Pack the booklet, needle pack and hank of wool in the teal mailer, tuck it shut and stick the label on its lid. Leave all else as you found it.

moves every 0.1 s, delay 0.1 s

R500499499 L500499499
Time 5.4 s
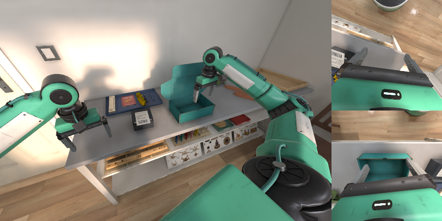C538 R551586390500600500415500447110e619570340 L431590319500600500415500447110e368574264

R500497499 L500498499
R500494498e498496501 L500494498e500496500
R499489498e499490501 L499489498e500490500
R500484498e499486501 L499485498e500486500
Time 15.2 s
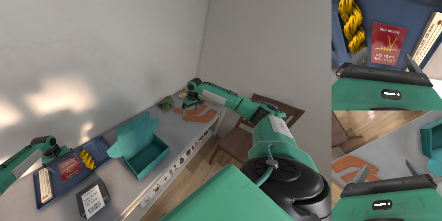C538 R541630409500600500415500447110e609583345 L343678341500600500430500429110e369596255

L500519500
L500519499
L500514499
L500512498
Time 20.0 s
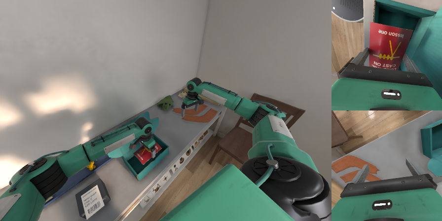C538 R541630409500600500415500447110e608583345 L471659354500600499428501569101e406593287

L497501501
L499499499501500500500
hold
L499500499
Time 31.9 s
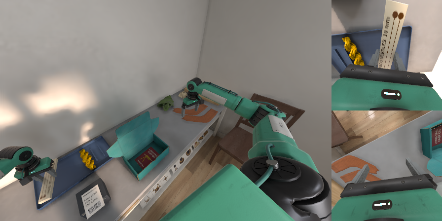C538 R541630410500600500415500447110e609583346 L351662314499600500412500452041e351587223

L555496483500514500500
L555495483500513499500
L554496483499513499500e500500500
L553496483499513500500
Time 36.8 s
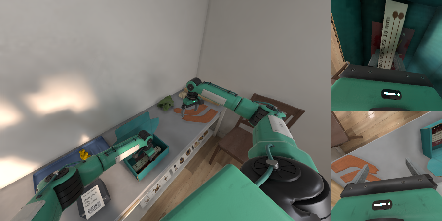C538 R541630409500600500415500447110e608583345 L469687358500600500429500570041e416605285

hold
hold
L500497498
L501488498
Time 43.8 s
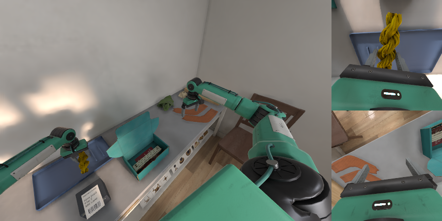C538 R541630409500600500415500447110e609583345 L380662340500600501415500448053e363593248

L535497458499514500500
L536498458499514500500e491499480
L536496458499515499500e492498482
L537495460500515499500e494500486
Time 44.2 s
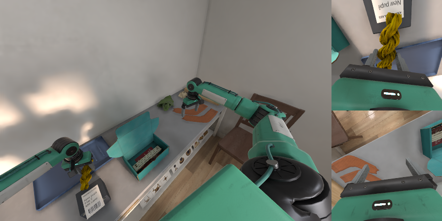C538 R541630410500600500415500447110e609583345 L395661322499600501405500468053e358593237

L540495463500516500500
L545495473499518500500
L550496483499520499500
L552498498499521499500
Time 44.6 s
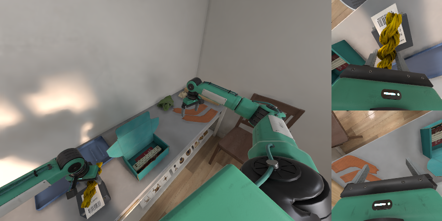C538 R541629410500600500415500447110e609583346 L413658308500600501400500492053e356593234

R500499499 L550498512500520500500
L548499524500518500500e528503547
L544499532500516500500e531500548
L540499536500515500500
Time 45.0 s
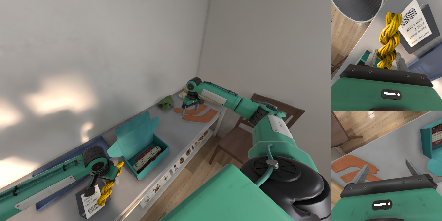C538 R541630410500600500415500447110e609583346 L435658312500600500403500522053e366596250

L537501537501515500500
L535501537501514499500
L534500537501514499500
L535499537501515500500
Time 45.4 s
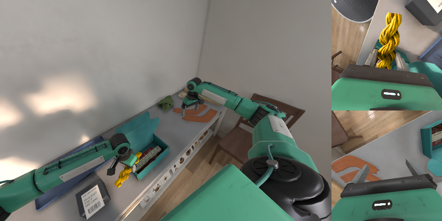C538 R541630409500600500415500447110e608583345 L452658329500600499410500544053e381596269

L535499538501515500500e542493533
L534500537501514500500e544493530
L532501535501513500500e544495525
L518504527501509500500
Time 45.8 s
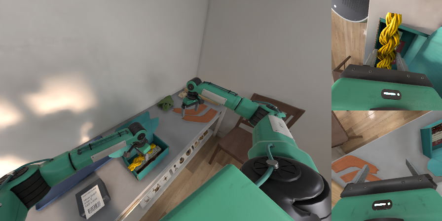C538 R541630409500600500415500447110e608583345 L468659346500600499423501563053e399594283

L503506519501505500500
L497504509
hold
hold
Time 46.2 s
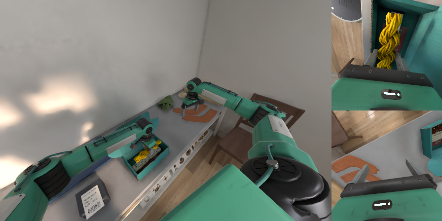C538 R541630409500600500415500447110e608583345 L472661355500600499429500570053e408594287

hold
L496509502
L492519505
L492528504
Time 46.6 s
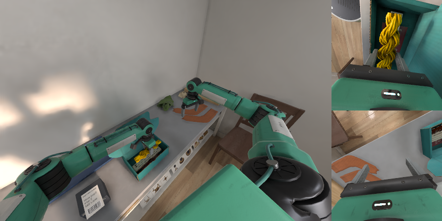C538 R541630409500600500415500447110e608583345 L471663356500600500429500570053e409595288

L494533503501500499500
L497530502
L499523500
L499517498
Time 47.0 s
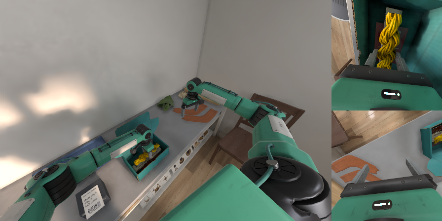C538 R541630409500600500415500447110e608583345 L469676358501600500429501570053e412601286

L499512498e506503501
L499506498
hold
hold
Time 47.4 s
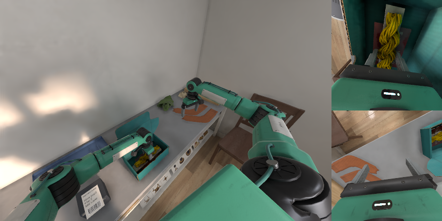C538 R541630409500600500415500447110e608583346 L469681358501600500429500570053e414603286

L500499499
hold
hold
hold
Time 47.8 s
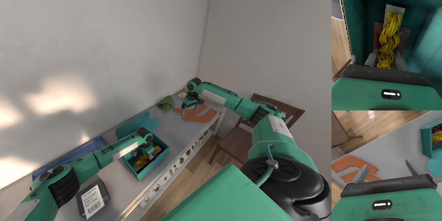C538 R541630409500600500415500447110e608583345 L469681358501600500429500570053e414603286

hold
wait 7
R500499498500500500460 L500499499500500500523
R500499498500500500460
R500498499500500500460
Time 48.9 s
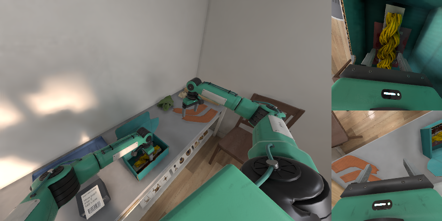C538 R541630409500600500415500447085e608583345 L469681358500600500429500570075e414603286

R499498499500500500470
hold
hold
L499498498
R495499495500496501500 L500491497
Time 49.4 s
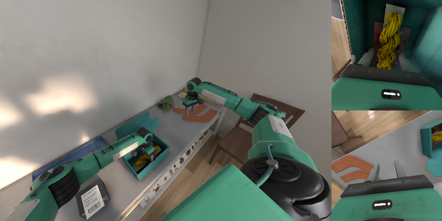C538 R541630409500600499415500447044e608583345 L469681358500600500429500570076e414603286

R488500491499490501500 L501482496
R480501484498483502500 L500467492501500499500
R474501479498477504500 L496457487503500498500
R471502476498473505500 L488459477506500495500
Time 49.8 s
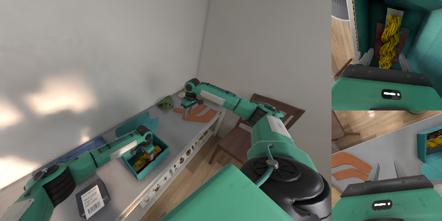C538 R536630406498600498424497435044e607584346 L469673356501600501429500570076e409600285

R471501476498472505500 L481469466508500491500e445495472
R471500478498473505500 L475476460509500490500e441499461
R471499482498473506500 L473478459510500489500e443502453
R472498488498473507500 L474481458510500488500e448503448
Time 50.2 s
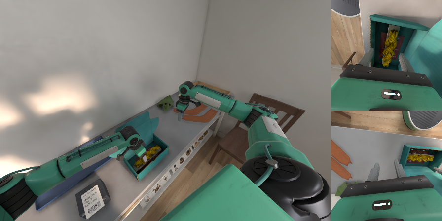C538 R523631396493599492458490410044e604587348 L461659343511599513429499570076e386597273

R473497493499472507500 L474482459510500489500
R473495499500472507500 L470481461511500488500
R473493505500473508500 L466480465512500488500
R472490512501473508500 L460478476513500487500
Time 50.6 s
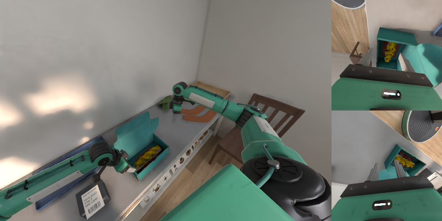C538 R511630394487598486501486401044e596590351 L449650326528592529428500570076e365598248

R473489517501473509500 L455477489513501487500
R474489521501473509500 L453479503512501487500
R475489523502474509500 L455481515512500488500
R473490522503475509500 L457482521511500489500
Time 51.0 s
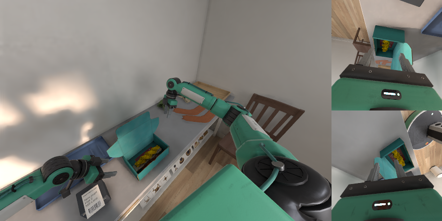C538 R499626401481596480543489410044e583591357 L431641321545577545429500570076e353594220

R471492517503477509500 L460483523510500489500
R474496506502485506500 L476491523507500492500
R481500496502494503500 L494499521504500497500e504505514
R491500495501498501500 L503501513
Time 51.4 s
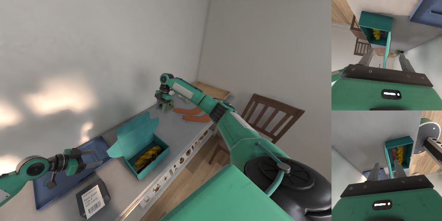C538 R487623408477594475570498429044e569590361 L415635331555563555429501570076e353595213

hold
L502499499
R500499498
hold
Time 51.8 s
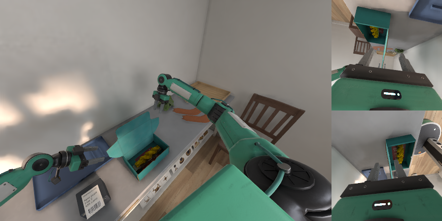C538 R485624407477594475572499430044e567590361 L415635335555562556429500570076e353595216

hold
hold
R501500499 L501499499
hold
L501499499
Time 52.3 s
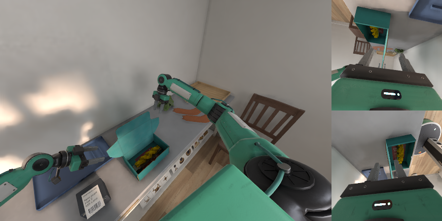C538 R485624407477594475572499430044e567591361 L415635335555562556429500570076e353595217

hold
hold
R500506497500500500496 L505504503500499500464
R500514496 L510509508
R498521495e500505498 L514513513
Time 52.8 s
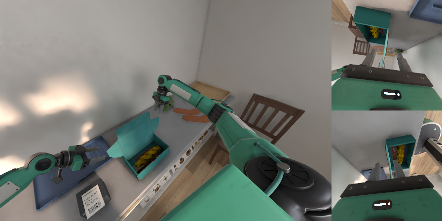C538 R485626407477594475572499430040e568591361 L417636336555562556428500570053e353596218

R496524495501500501500e499507498 L516514515
R496523493 L516515514
R496522492 L515514512
R497518493 L513511510501499500500
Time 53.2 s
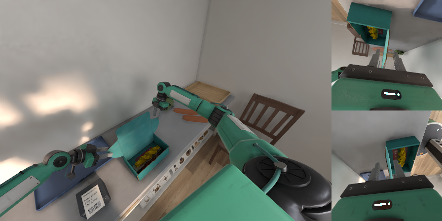C538 R483637404476594476572500430040e569595359 L423643343555562556428500570040e357600225

R497514495 L510509509
R498507497 L505505504500500500500
hold
hold
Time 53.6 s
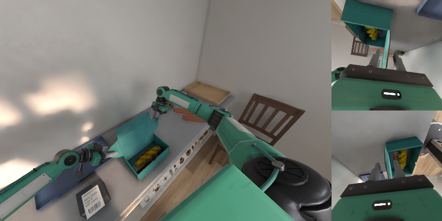C538 R482642403476594476572500430040e568598358 L427647346555561557428500569040e359603230

hold
hold
R500499499500500500460 L501500499500500500460
hold
L500499499
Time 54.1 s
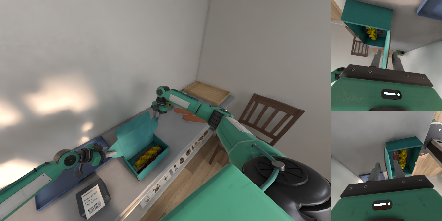C538 R482642403476594476572500430028e568598358 L427647346555561557428500570021e360603230

hold
R501499498500501500500 L500499499500499500500
R502498496500507500500 L502499497500492500500
R503498494500515500500 L505500495500485500500
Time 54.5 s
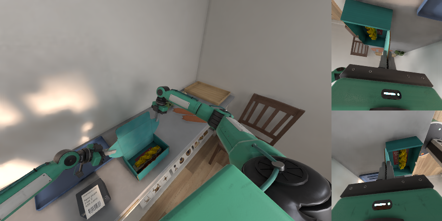C538 R482642403476594476570500429002e568598358 L427647346554561558426500568002e360603230

R504498492500520500500 L507499493500480500500
R504498491500523500500 L509499493500477500500
R504498491500527500500 L510500495500474500500
R503498490500529500500 L511500497499472500500
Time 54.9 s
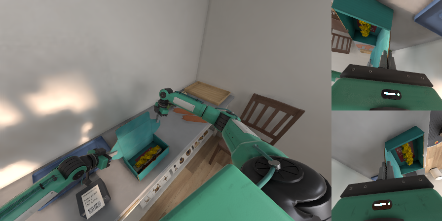C538 R484642400469594485544500410002e576600356 L429647344532561572409500541002e361609225

R502498489500530500500 L511500498499469500500
R501498488500531500500 L512500499500468500500
R500499488500531500500 L511500501500468500500
R499499488500532500500 L511500502499467500500e550531527
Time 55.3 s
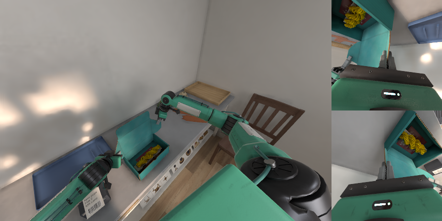C538 R484641396466594502497501400002e584602352 L434646343496561579400500495002e377629227

R498499489500530500500 L511499503499469500500e548522530
R496499490500529500500 L510499503500471500500e549518530
R495500491500527500500 L508500503500473500500e545513528
R495499492500524500500 L507500504500476500500
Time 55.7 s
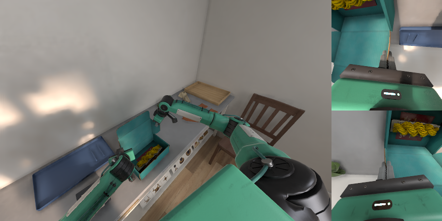C538 R483642392470594517452501412002e586604350 L438646345460561568414500449002e399640239

R496498493500521500500 L505499504500479500500
R497499493500517501500 L505500502500482500500
R501501493503510504500e505502496 L505501498503490503500
R504502492507503507500 L506503494507497507500
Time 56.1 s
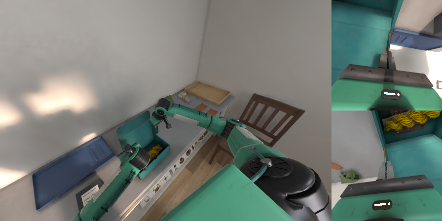C538 R482642389475594525429500430002e583608349 L440647347441560554433500426002e415643249

R507503489509500509500 L508504491509500509500
R509505487510500510500 L509506490510500510500e498503494
R510507487512500512500 L509508491511500512500e498503495
R510509488513500513500 L509509491512500513500e500503495
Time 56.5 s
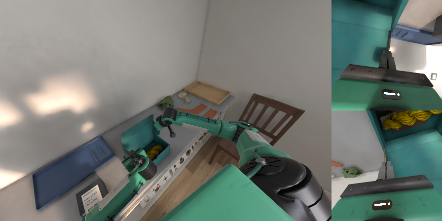C538 R485644385462584539428500431002e594608344 L444649344433543561433501426002e415644246

R510510489513500513500 L508510491513500513500e501503495
R509510490512500512500 L507511492513500513500e502503496
R508511490511500511500 L506512493512500512500e504503498
R507512491510500510500 L505511493511500511500e505502499
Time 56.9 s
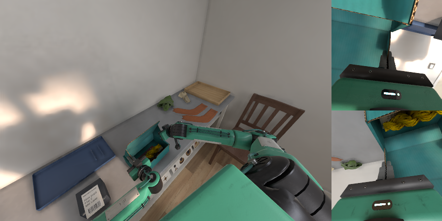C538 R490649381447565554428498431002e608609333 L447653341427516567433502426002e415645244

R505511493509499509500 L504511494509500510500e505501500
R504510494507499507500 L503509495507500508500
R502506496503500503500 L501506497504499504500
hold
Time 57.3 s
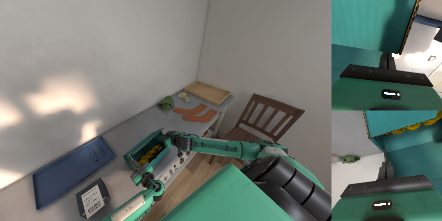C538 R492654379438549561429498430002e614615321 L449657339427496568432502427002e417646244

hold
hold
R499499498499500499540
R499499498499500499540
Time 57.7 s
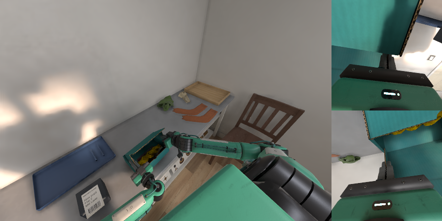C538 R492654379438549562428497430004e615615321 L449658339426495567432503426002e417646244

R500499499499500498540
R500499500500500499520
hold
hold
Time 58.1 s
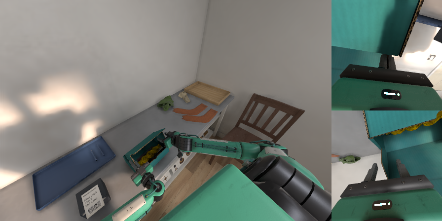C538 R492654379439550561428498430056e614615321 L449658339426495568432502426002e417646244

R503496495
R509490488
R516485484500499498500
R522482485500498496500
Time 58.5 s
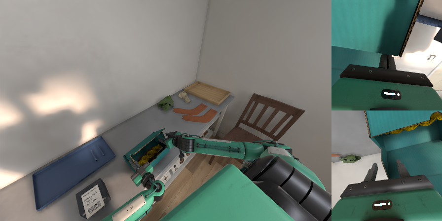C538 R494652376439550561428498430056e617613320 L449658339426495568432502426002e417646244

R526479494501495490500
R529476507503490481500
R522471516503485475500
R508466519502483473500e495468522
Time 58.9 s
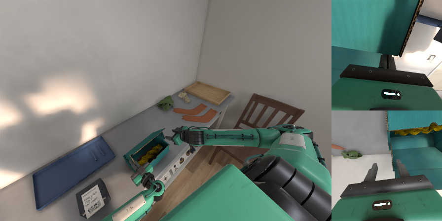C538 R506642376444561556438514423056e625592325 L449658339426495568432502426002e417646244

R495462518501482474500e483494523
R486460514500480474500
R479463507499477475500
R473471497498476476500
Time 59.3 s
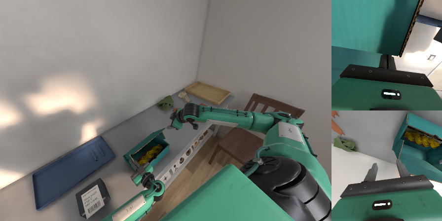C538 R504625383458580543473534410056e619586336 L449657339426495568432502426002e417646244

R468481486497476477500
R464488477496475478500
R462495471495474480500
R460499467494474481500
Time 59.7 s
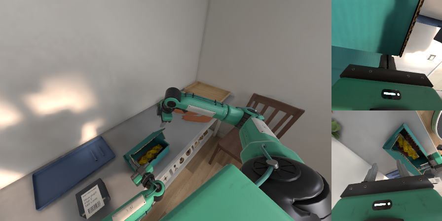C538 R490618376475594525521530407056e595592351 L449657339426495568432502426002e417646244

R459501464492473482500
R459502463491472484500e438488520
R464508465491476487500e450476517
R475519471493484492500e468482510
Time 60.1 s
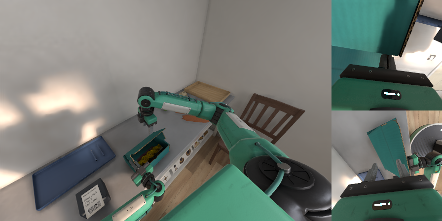C538 R472620361494600506563508423056e567591361 L449657338426495568432502426002e418646244

R488526476496491496500e484499502
R501526483
R508524487
R509525489501500501500
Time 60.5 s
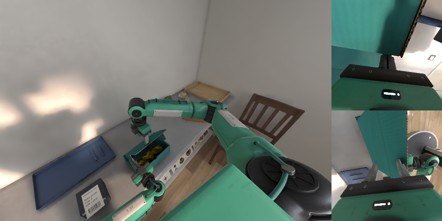C538 R469631352500600500572500431056e559589363 L449658339426495568432502426002e418646244

R506524492504500505500 L499500499499500498500
R502521496510500511500
R499516500515501515500
R497512502516501516500
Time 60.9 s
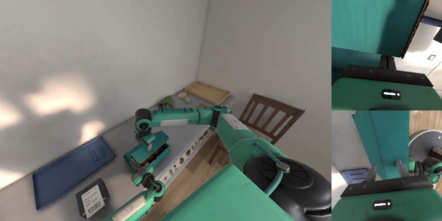C538 R471639350490599510571514432057e566594361 L449658339427494568432502427002e418646244

R497509502512500513500
R498506501503500504500
R500502499495500495500
R501499498489500488500
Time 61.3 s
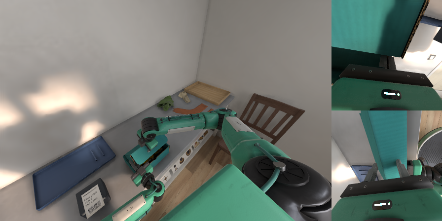C538 R470642350479596520569529434056e572597358 L449658339427494568432502426002e417646244

R502497498486501486500
R501496498488501488500
R501497498492500492500
R501498499496500496500
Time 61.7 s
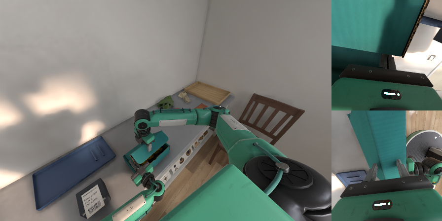C538 R471641349497600502572504431056e565595360 L449658339426495567432502426002e418646244

hold
hold
hold
L500500499499500499516
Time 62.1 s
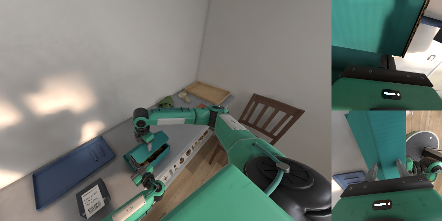C538 R471641349500600500572500431056e563594361 L449658339426495568432502426002e418646244

hold
hold
L499499498500500499500
L502499497
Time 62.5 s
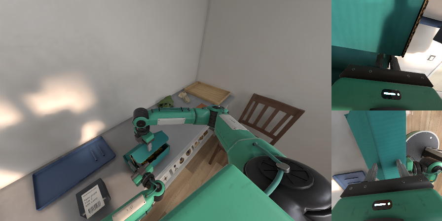C538 R471641350500600500572500431056e563594361 L449658339426496568432502426018e418646244

L510500492e511507492
L518500486e520513483
L524501480499500500500e525516477
L520501475495502500500e515513477
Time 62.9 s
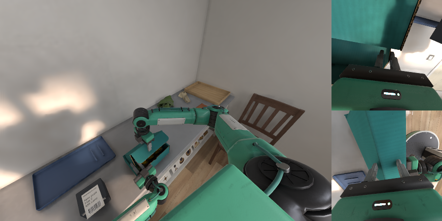C538 R471641350500600500572500431056e563594361 L455658334426497568432502426018e422649240

L501500472485505500500e487506475
L481499474475508499500e466500474
L470497484471511499500e457494479
L466496496470514500500e455487489
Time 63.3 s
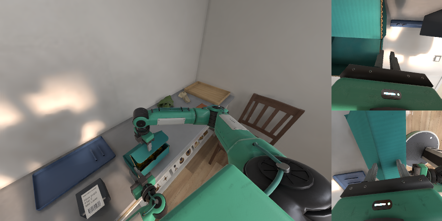C538 R471641350500600500572500431056e563594361 L453658324433518572426483435018e419653228

L465496511471516500500e455481501
L466497522472517500500e457476511
L466498526473519499500e457472515
L467498525474521499500e457468516
